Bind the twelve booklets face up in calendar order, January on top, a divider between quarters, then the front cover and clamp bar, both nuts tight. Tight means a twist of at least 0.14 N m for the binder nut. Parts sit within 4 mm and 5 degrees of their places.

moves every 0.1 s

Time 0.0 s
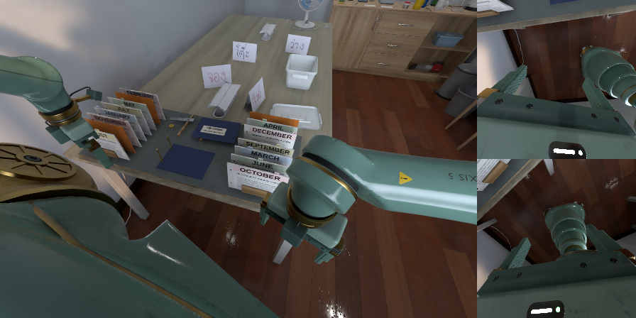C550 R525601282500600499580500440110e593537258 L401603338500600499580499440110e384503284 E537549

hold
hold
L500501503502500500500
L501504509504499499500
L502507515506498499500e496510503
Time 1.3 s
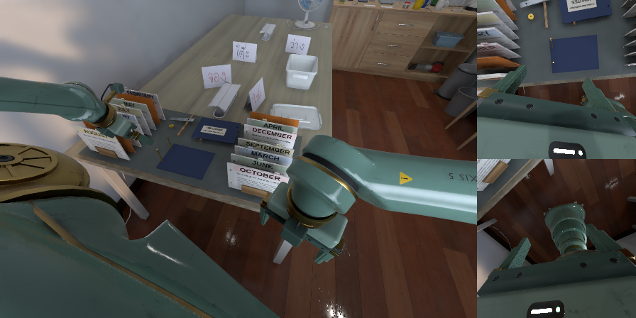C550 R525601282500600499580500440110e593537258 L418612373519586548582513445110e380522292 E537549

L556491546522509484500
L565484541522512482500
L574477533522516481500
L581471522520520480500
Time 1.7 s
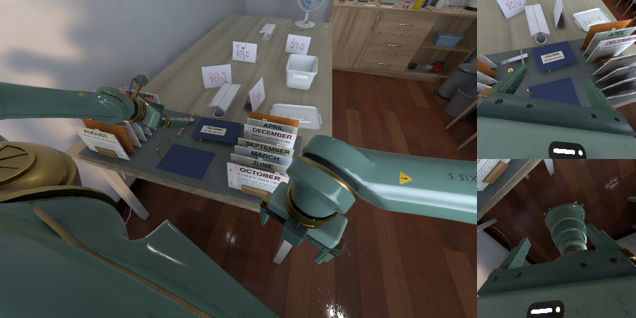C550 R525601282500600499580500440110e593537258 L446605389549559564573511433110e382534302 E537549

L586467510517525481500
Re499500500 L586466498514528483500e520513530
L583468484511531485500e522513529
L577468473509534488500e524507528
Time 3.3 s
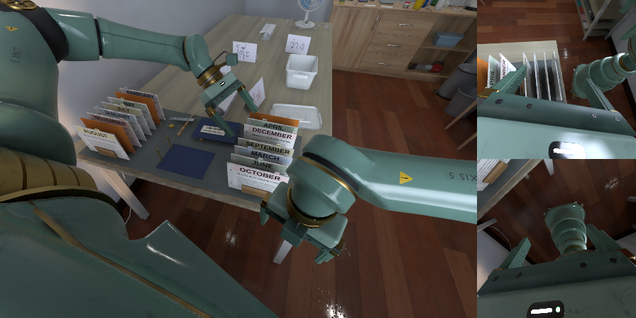C550 R525601282500600499580500440110e593537258 L503589357559571462442504418110e417526335 E537549

L491501501502504510500
L494500501501502507500
L497500501501501504500
hold
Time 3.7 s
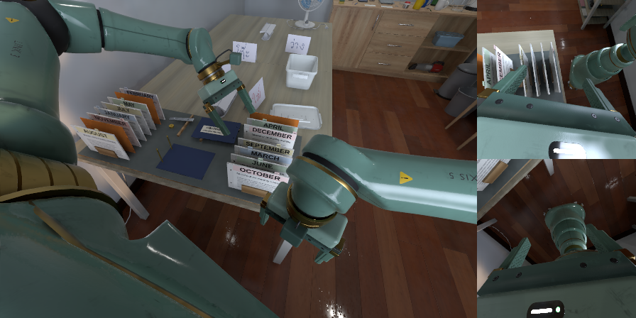C550 R525601282500600499580500440110e593537258 L500589358551577461440500420110e419523335 E537549

hold
hold
R501500500500502500500
R505501500499505500500
R510501499498510500500e505497496
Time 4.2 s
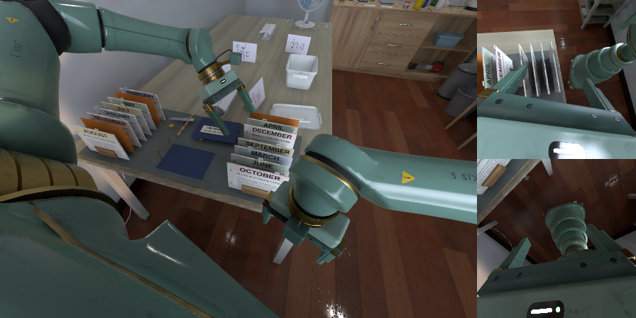C550 R527601282500600498577499436110e594537258 L500589358551577461440500420110e419523335 E537549

R515502499497516499500e508493494
R520502499497522499500e511493491
R525503499496528499500e516492487
R529503498495534499500e516491486
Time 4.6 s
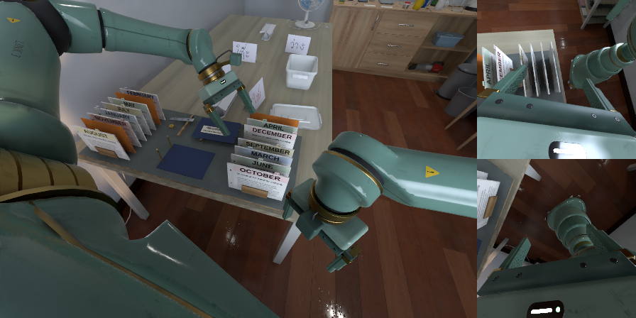C550 R536603282500600493549494413110e598535254 L500590358551577461440500420110e420523335 E537549

R532502497494538499500e518489483
R535501497494543498500e520490480
R537500496494547498500e519488478
R539499494493552498500e521487474
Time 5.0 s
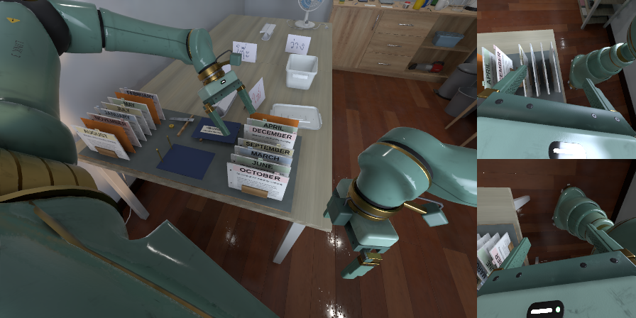C550 R551603281495599485485484402110e607531246 L500590358551577461440500420110e420524335 E537549

R540497494493555499500e521487471 L500499499
R539496493492558499500e520487469
R539494493491561500500e519486466
R539493492491562501500e518489464
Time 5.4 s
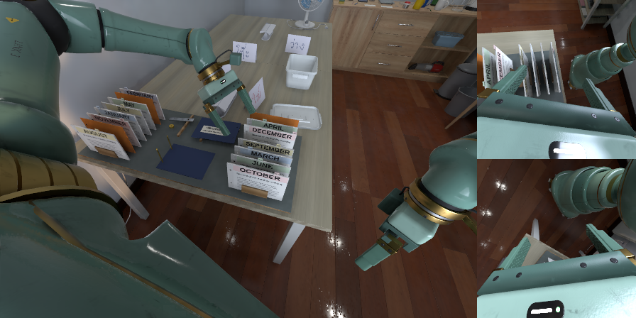C550 R568601278480597483416475452110e616525232 L500589358551577461440500420110e419523335 E537549

R538492493490563501500e517492463
R537491493489563503500e513492462
R535491493488562505500e511492463
R534490494488561506500e510496462
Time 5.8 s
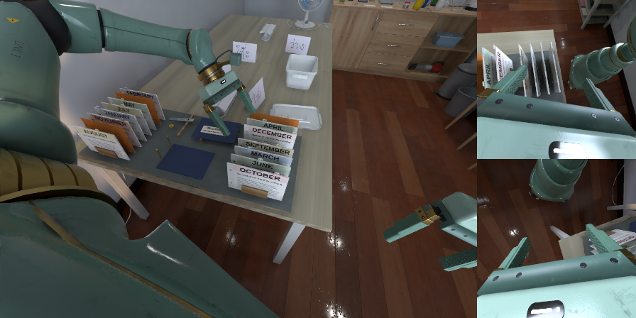C550 R584598276464593494415470543110e622521216 L500590358551577461440500420110e419523335 E537549

R532490494488559508500e508498463
R531490494488556510500e506498463
R529491494488553511500e504499465
R528491495489549512500e503502468
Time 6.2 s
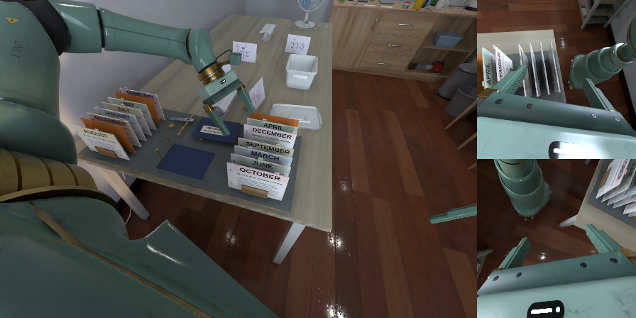C550 R597594274453587513481475595110e625521200 L500589358551577461440500420110e419523335 E537549

R526491495490544513500e501501471
R523493495491539513500e500501475
R520494495492534513500e500505477
R517494496494529512500e499503479
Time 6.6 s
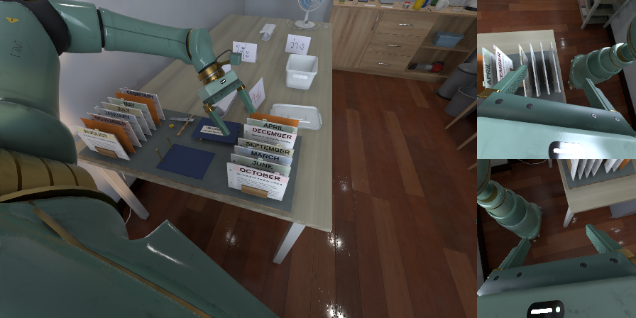C550 R607591272449580530539490592110e625522189 L500589358551577461440500420110e419523335 E537549

R514496496495523510500
R511496497496517508500
R507497498497512505500
R504499499499506503500
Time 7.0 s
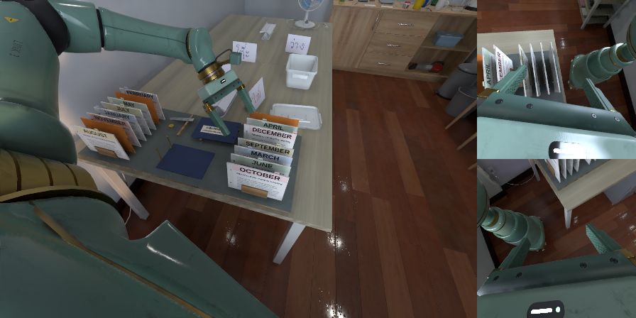C550 R611589271449577538560500580110e625523183 L500589358551577461440500420110e419523335 E537549

hold
R500500500500500500500
hold
R499499499
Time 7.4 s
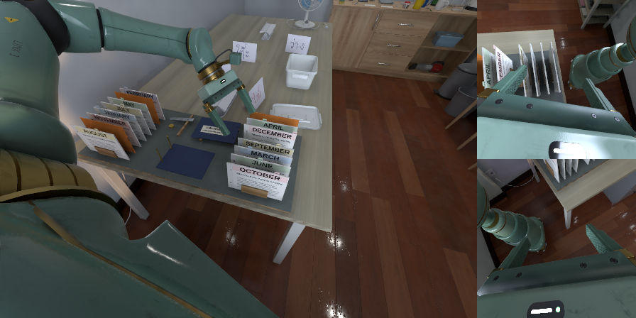C550 R612589271449577539560500580110e625523183 L500589358551577461440500420110e419523335 E537549

hold
B502505502
B505512505
B509519508
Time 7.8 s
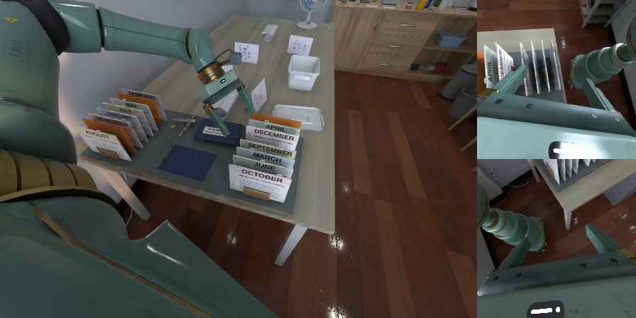C550 R611589271448576539560500580110e625523182 L500589358551577462440500420110e420523335 E537549

B512526512
B515533515
B518539517
B520545519
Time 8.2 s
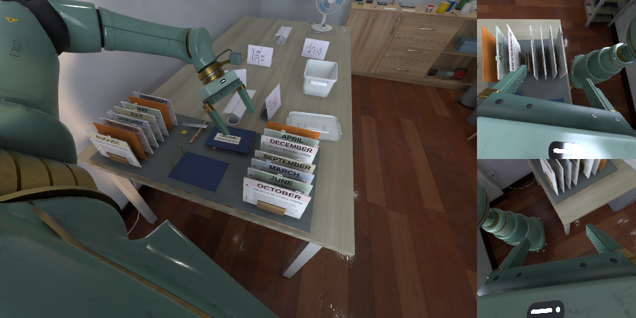C550 R611589271449576539560500580110e626523180 L500589358551577462440500420110e421523334 E537549

B522550522
B524555524
B526558525
B527560526
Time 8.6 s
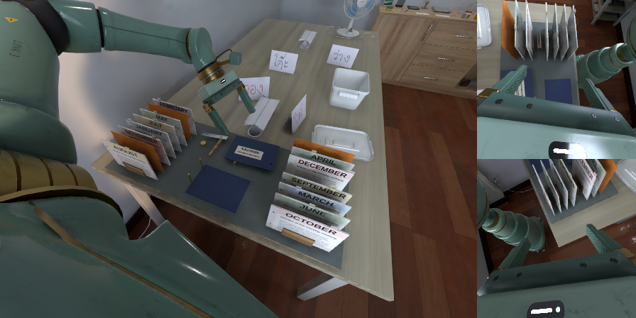C550 R612589271449577539560500580110e626523178 L500589358551577461440500420110e422523333 E537549

B527562527
B527563527
B527562527
B526560526
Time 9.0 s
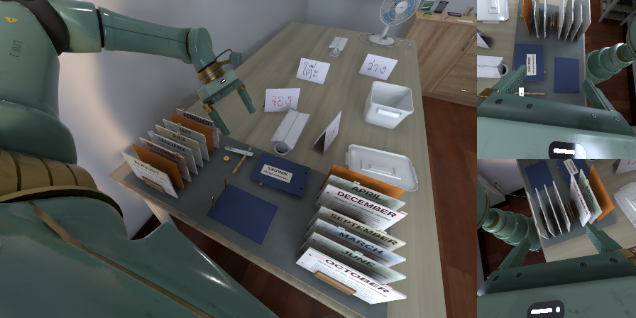C550 R612589271449577539560500580110e626523178 L500589358551577461440500420110e422523333 E537549

B526559525
B524555524
B523551522
B521546520
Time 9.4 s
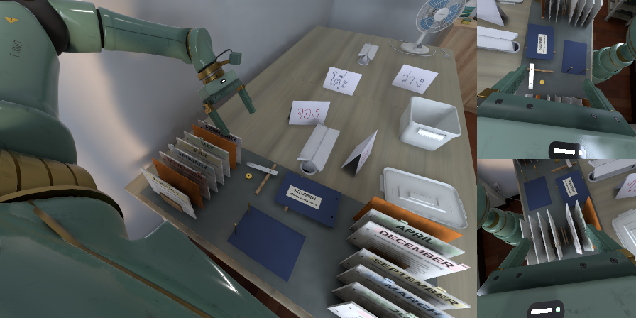C550 R612589271449577539560500580110e626523179 L500589358551577461440500420110e422523333 E537549

B518541518
B515534515
B513528512
B509521509
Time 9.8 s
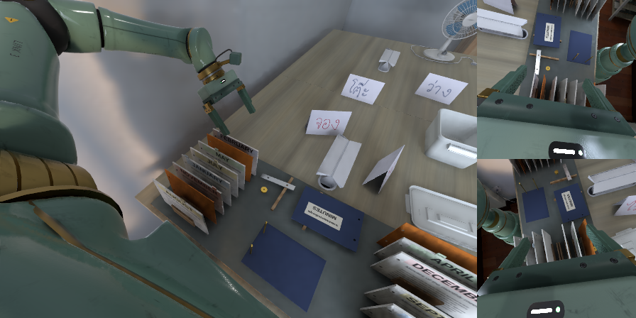C550 R612589271449577539560500580110e626523181 L500589358551577461440500420110e421523334 E537549

B506513506
B503506503
hold
hold
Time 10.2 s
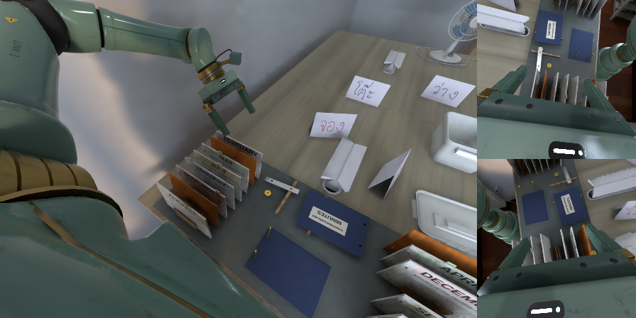C550 R612589271449577539560500580110e625523183 L500589358551577461440500420110e419523335 E537549

hold
hold
hold
R500505500e502512498 L500504499e498512501
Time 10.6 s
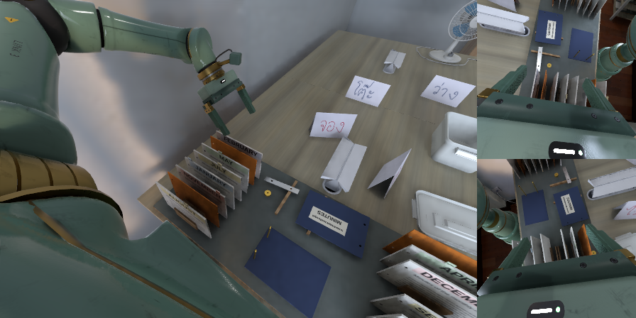C550 R612589271449577539560500580110e625523183 L500589358551577461440500420110e419523335 E537549

R500513500e503530495 L500513500e494530502
R501522500e504543493 L500522501e492543502
R501525500e504547494 L500526501e492547502
R500526500e504546495 L500526500e494546502
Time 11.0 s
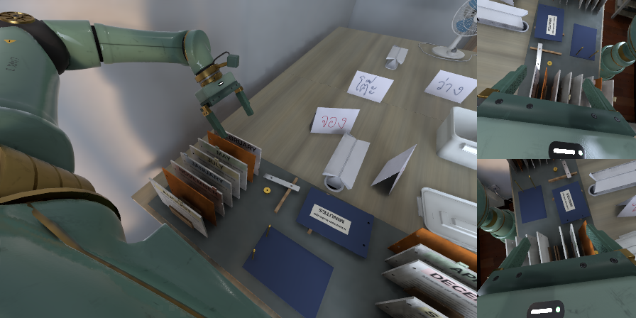C550 R610590268448577538560500580110e625530178 L499590355551577461440500420110e414530333 E537549

R499524499e503544496 L499523499e495543501
R499519499e502540496 L499518499e495539501
R500510499e501531496 L499510499e496530500
Re500518497 Le497518499
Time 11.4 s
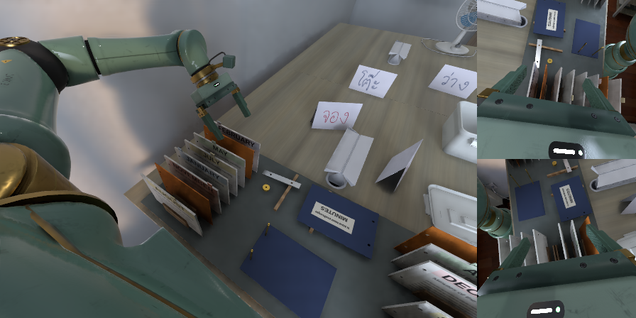C550 R608589266449577539560500580110e624539174 L497589353551577461440500420110e410538331 E537549

hold
hold
hold
hold
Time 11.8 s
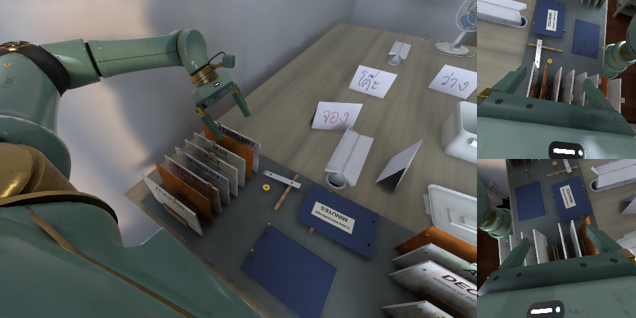C550 R608589266448576539560500580110e624540174 L497589353551577461440500420110e410540331 E537549

E493501
E470506
E438512
E407517
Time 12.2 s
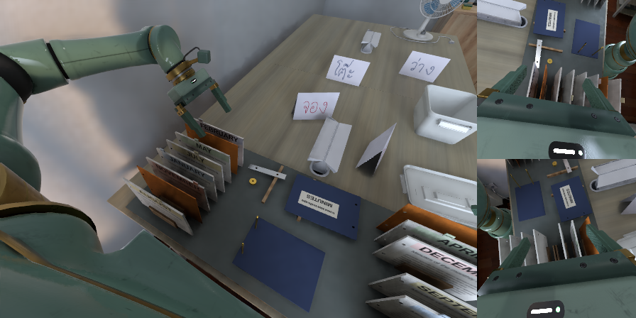C552 R601588282443576530547500588110e631540193 L478588351557577469452500412110e396539317 E529551

E391520
E394520
E418516
hold
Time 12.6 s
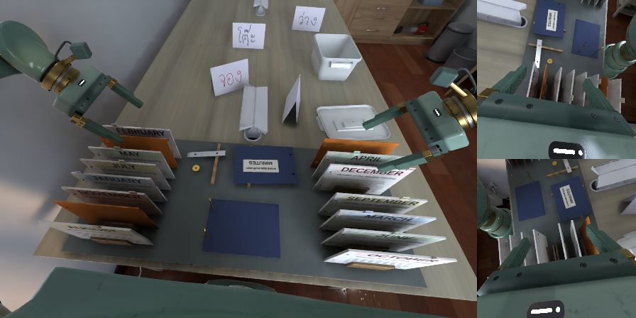C556 R571587320436576505507500600110e634538251 L431587333564577495493500400110e369538268 E504556

hold
hold
hold
hold
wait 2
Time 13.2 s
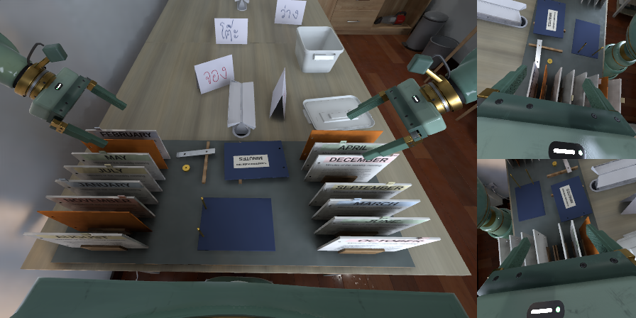C557 R567587324436576502502500600110e633538257 L426587330564577498497500400110e368538262 E502556

R500499499500500500460 L500499500500500500460
R500499499500500500460 L500499500500500500460
R500500500500500500460 L500500500500500500460
R500500500500500500460 L500500499500500500460
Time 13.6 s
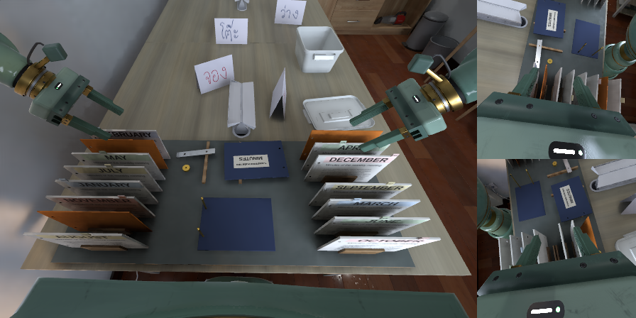C557 R567587323436576502502500600066e633538257 L426586330564577498497500400066e368538263 E502556

R500500500500500500460 L500500499500500500460
hold
R500503500 L500501495
R500513500 L499504484
